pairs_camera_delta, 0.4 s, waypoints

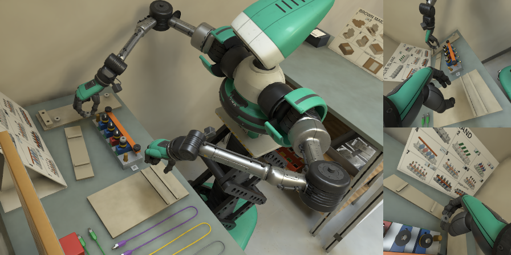R -388 -57 1212, -17 71 68, -91 15 -39, 15, tips 15 32 125, 24 63 125, 6 63 126, -10 41 58, -22 41 52. L -97 118 1011, -18 71 68, 71 57 -41, 34, tips 15 -23 124, 23 -71 125, 6 -71 125, -10 -40 66, -21 -39 60. Base. Camera 1801, 16 -71 -68

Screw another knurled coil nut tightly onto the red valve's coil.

R: position x=+100 y=+35 z=-46 rotation rx=+1.6 ry=-4.8 rz=-5.5 grip=-15 thumb thumb_x=+1 thumb_y=+12 thumb_z=-3 index index_x=-1 index_y=-4 index_z=-2 middle middle_x=+0 middle_y=-7 middle_z=-2 ring ring_x=+0 ring_y=+1 ring_z=-1 little little_x=+0 little_y=+0 little_z=+0 | L: position x=+0 y=+0 z=+0 thumb thumb_x=+0 thumb_y=+0 thumb_z=+0 index index_x=+0 index_y=+0 index_z=+0 ring ring_x=+0 ring_y=+0 ring_z=+0 little little_x=-1 little_y=+0 little_z=-1 | base forward=+0 left=+0 turn_left=+0.0
